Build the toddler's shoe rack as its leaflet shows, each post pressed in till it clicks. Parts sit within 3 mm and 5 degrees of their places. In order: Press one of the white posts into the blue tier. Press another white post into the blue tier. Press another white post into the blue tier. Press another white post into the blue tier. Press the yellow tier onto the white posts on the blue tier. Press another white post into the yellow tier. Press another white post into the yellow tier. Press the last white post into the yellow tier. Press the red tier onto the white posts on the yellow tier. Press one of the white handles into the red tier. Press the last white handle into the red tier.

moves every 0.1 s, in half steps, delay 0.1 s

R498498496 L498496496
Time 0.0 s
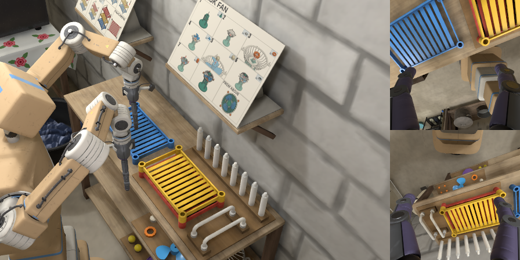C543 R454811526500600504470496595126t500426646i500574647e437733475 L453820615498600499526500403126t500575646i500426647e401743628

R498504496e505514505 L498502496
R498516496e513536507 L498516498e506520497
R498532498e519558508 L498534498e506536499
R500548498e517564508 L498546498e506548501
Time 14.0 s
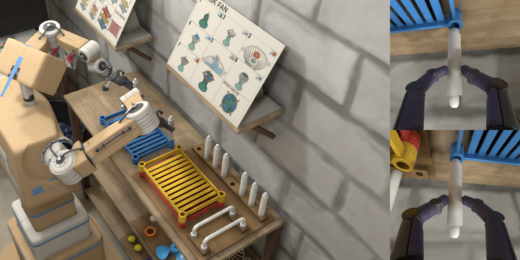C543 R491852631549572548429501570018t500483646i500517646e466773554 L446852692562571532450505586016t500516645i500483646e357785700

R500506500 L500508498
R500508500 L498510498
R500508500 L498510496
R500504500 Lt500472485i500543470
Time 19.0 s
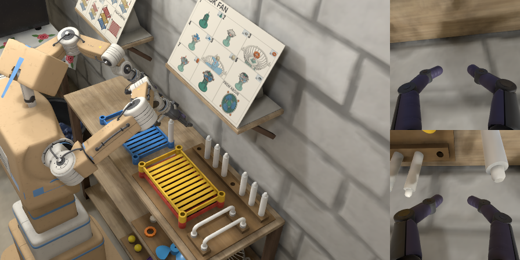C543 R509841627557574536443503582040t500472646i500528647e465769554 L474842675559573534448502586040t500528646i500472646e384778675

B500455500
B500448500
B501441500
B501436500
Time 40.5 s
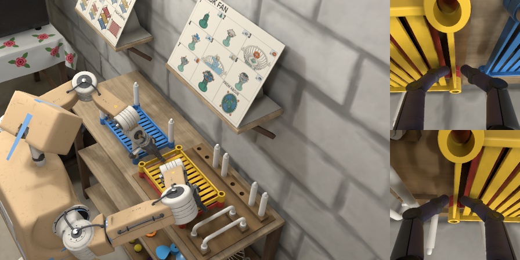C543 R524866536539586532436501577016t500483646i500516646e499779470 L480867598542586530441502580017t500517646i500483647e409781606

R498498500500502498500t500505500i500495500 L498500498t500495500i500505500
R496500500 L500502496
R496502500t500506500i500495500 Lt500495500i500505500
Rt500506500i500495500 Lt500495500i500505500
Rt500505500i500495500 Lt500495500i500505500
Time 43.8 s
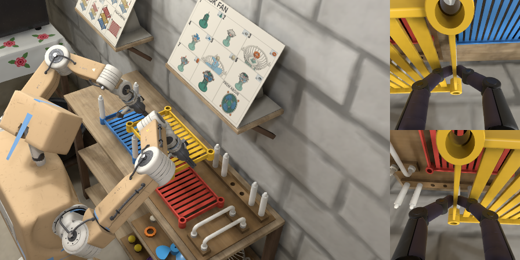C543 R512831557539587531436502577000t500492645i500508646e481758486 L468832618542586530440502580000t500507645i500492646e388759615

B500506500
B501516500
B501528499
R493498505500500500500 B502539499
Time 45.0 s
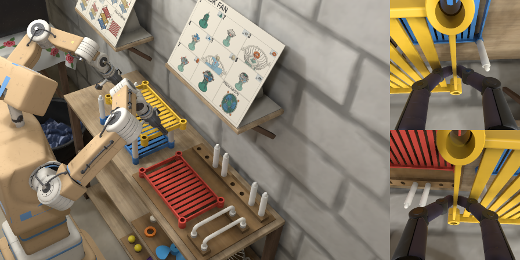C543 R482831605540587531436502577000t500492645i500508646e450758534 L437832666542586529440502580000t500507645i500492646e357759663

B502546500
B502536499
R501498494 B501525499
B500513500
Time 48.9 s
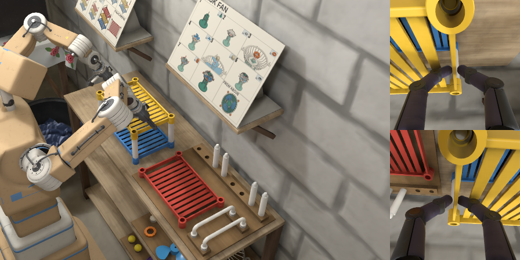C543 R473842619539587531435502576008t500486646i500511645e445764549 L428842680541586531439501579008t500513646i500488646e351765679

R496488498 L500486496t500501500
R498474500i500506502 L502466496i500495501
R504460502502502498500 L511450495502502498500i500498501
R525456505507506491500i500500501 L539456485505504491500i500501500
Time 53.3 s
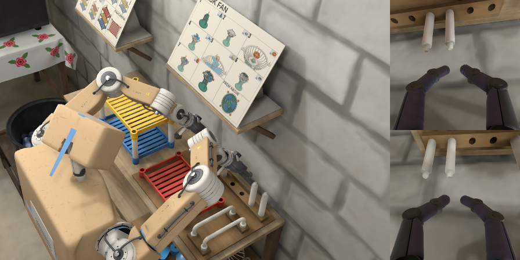C543 R564828547557574536444503583016t500483646i500517647e516763473 L529830596559573534448502586017t500517646i500484647e436763590

R513578490t500491500i500509500 L509578493i500491500
R515590492 L511588493
R520586498 L514582498
R523576503 L519572504
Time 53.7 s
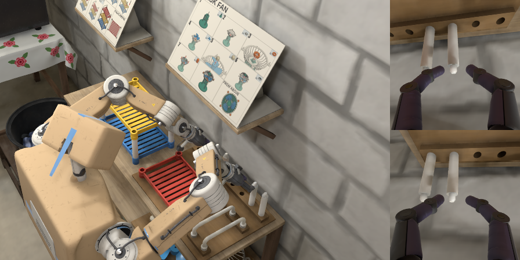C543 R567847546557574536444503583035t500474646i500526647e520771474 L531848595559574534448502586035t500526646i500474647e441773591

R524554511 L525552509e524544485
R524538513 L526538513e522538483
R515518508 L515518508e515524488
hold
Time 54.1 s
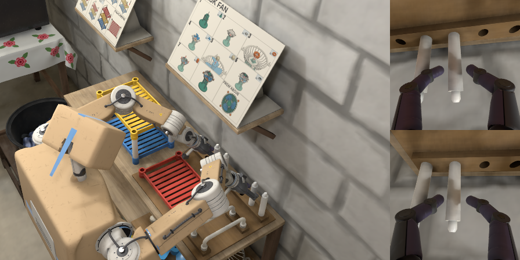C543 R572858549557574536444503583036t500474646i500526647e522781477 L537859597559573534448502586036t500527646i500474647e446782589

L498496498
hold
Rt500505500i500493499 Lt500494500i500506500
R500500498t500511500i500487499 L500500500500500498500t500488500i500512500
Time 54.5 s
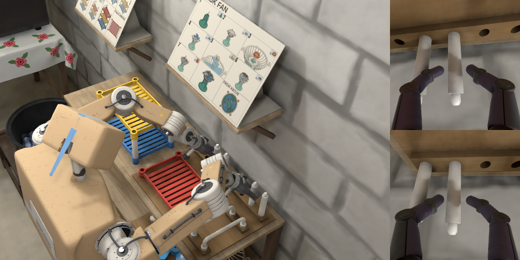C543 R573858549557574536444503583035t500474646i500526647e522782478 L537860597559573534448502586036t500526646i500474647e446783589

R502502498t500511500i500488500 L502500500t500488500i500512500
Rt500503499i500496499 Lt500497499i500506498
Rt500513494i500480491 L498498498t500487494i500522490
Rt500525487i500464479 Lt500475486i500538477
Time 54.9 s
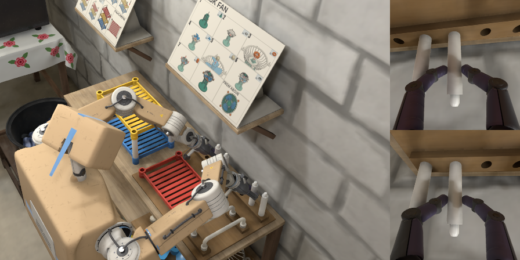C543 R573859549557574536444503583020t500481646i500518647e522783478 L538860598560573534448502586020t500518646i500482647e446783589

Rt500530483i500458472 Lt500469482i500542472
R498496498i500460474 Lt500470483
R498492498t500530484i500459474 L498494498i500543473
R498478498 L496476498t500471484
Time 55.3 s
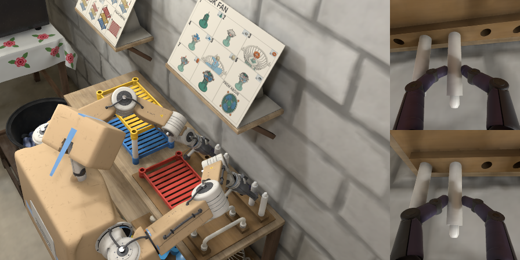C543 R573859549557574536444503583016t500483645i500516645e522783478 L538860598559573534448502586016t500516644i500483646e446783588

R498462496i500458473e494478497 L494456499i500543472
R489446493500498500500e495466491 L480440504
R477434493500496500500e494460487 L465434510
R463422496500492500500e492452483 L450426516
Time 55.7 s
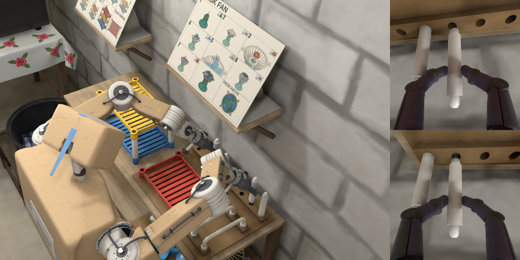C543 R571848548557574537442503582016t500483645i500516645e521775475 L534849599560573534448502586016t500516644i500483646e442776591

R453418498500490500500e488450483 L440422521500502500500
R451418498500490500500e486450484 L436418524
R453422498500490502500e484456486 L436422524
R457422497500490502500e482458486 L438422520
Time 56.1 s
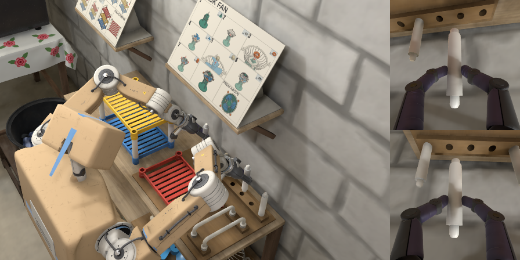C543 R563834548554573541437503578016t500483645i500516645e519766471 L523834603561572534449503586016t500516644i500483646e432767597

R457422497500490500500 L438422518
R460422499500490500500 L439424515500502502500
R462424499498490500500 L442426517
R469436498498492500500 L454438516e454472505
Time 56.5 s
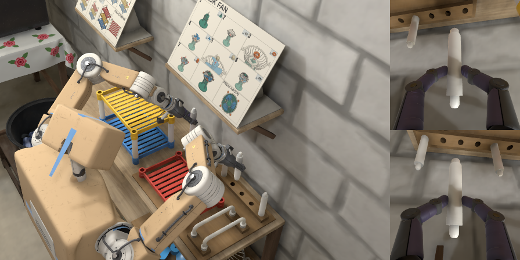C543 R554817549551573545431502573016t500483645i500516645e515757467 L510819607561572533450502587016t500516644i500483646e418758602

R477452497500494500500 L465454514e468480502
R488474497 L483474506e486490500
L494490501
hold
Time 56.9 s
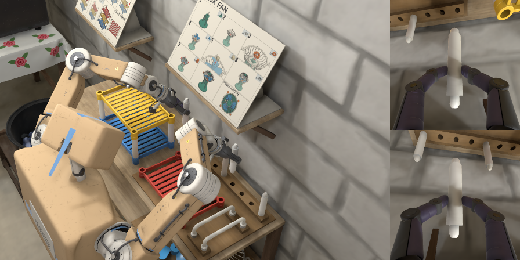C543 R550809549549574547429503570016t500483645i500516645e512752465 L504811610560573533450502587016t500516644i500483646e410753603

hold
hold
R498496496
L500496496
R497496494 L499496494
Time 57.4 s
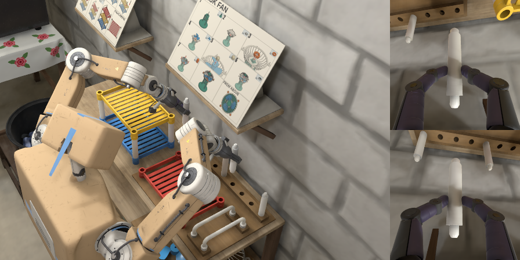C543 R550809549549574547429503570016t500483645i500516645e512751465 L504811610560573533450502587016t500516644i500483646e410753603

hold
hold
hold
B500502500
B500508500
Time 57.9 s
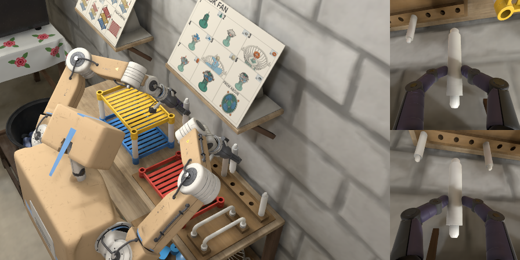C543 R550809549549574547429503570016t500483645i500516645e512751465 L505811609560573533450502587016t500516644i500483646e410753603

B500518500
B500528500
B500536499
B499545499
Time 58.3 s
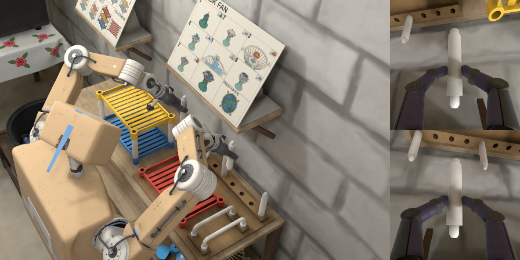C543 R546809554549574547429502570016t500483645i500516645e508751471 L501811615560573533450502587016t500516644i500483646e406753609

B499553500
B499558500
B499562500
B499566500
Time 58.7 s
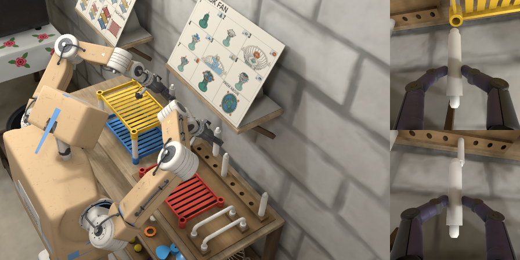C543 R533809572549574547429503570016t500483645i500516645e495751489 L488811633560573533450502587016t500516644i500483646e394753627

R500498498 B500569500
B500570499
B499568499
B499566500
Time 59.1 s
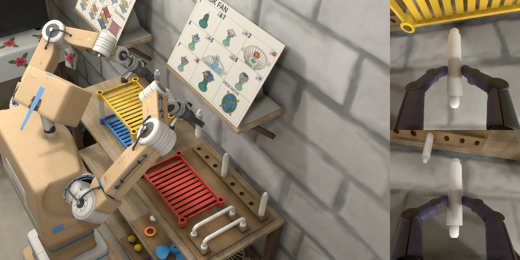C543 R515809599549574546429503571016t500483645i500516645e475751519 L469811660560573533450502587016t500516644i500483646e373753657

B499561500
B499558500
B499552500
B500545500
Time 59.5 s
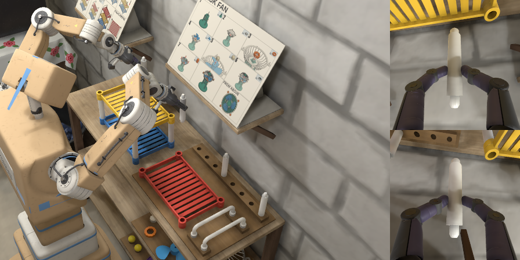C543 R501809618549574547429503571016t500483645i500516645e464751534 L456811679560573533450502587016t500516644i500483646e362753673

B500536500
B500527499
B500517499
hold
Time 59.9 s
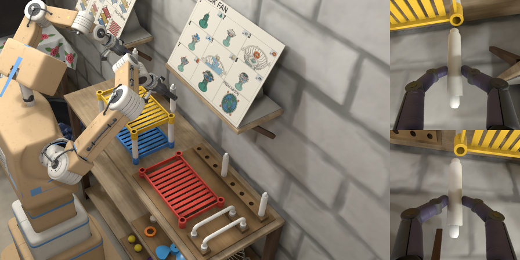C543 R492809632549574546429503571016t500483645i500516645e455751547 L447811693560573533450502587016t500516644i500483646e353753686

hold
hold
hold
hold
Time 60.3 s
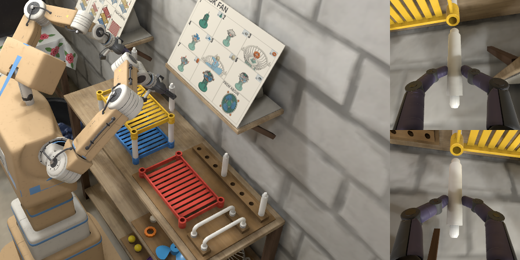C543 R492809632549574547429502571016t500483645i500516645e453751549 L446811693560573533450502587016t500516644i500483646e352753688

R496508497 L496506497498498496500
R493518495502498500500 L495516495497498494500
R495524495 L495522495
R500522496 L496522497
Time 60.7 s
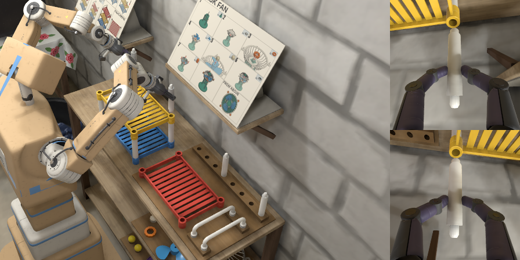C543 R491811632549573547429502570016t500483645i500516645e454752549 L446813693562572532450504586016t500516644i500483646e351754689

R500512498 L496512498
hold
L498498496
hold
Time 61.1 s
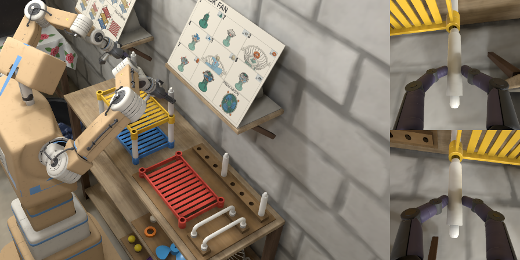C543 R491815632549573547429502570016t500483645i500516645e456754549 L445816693562572532450504586016t500516644i500483646e351756690

hold
hold
R500498498 L498496498
R500498500 L498496500
hold
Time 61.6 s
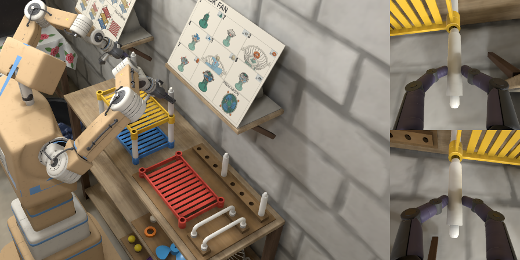C543 R491815633549573547429502570016t500483645i500516645e456754549 L445816693562572532450504586016t500516644i500483646e351756691

hold
hold
R500500496 L502500496
R499502494 L503502494
R499504494 L502502496
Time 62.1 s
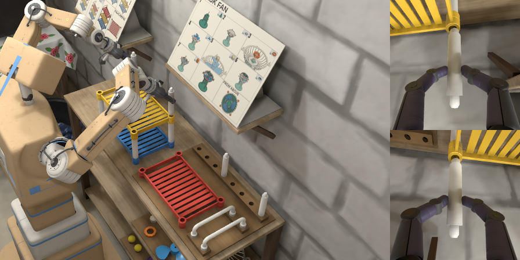C543 R491815633549573547429502570016t500483645i500516645e456754549 L446817693562572532450504586016t500516644i500483646e351756691

R498506496 L500504496
R498508496 L500506496
R500508496 L500506496
L500504496
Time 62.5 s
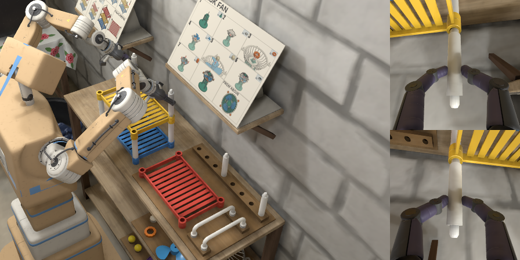C543 R491817632549573547429502570016t500483645i500516645e456755549 L446818693562572532450504586016t500516644i500483646e352757691

hold
R498498498
hold
hold
R500504496 L498502498
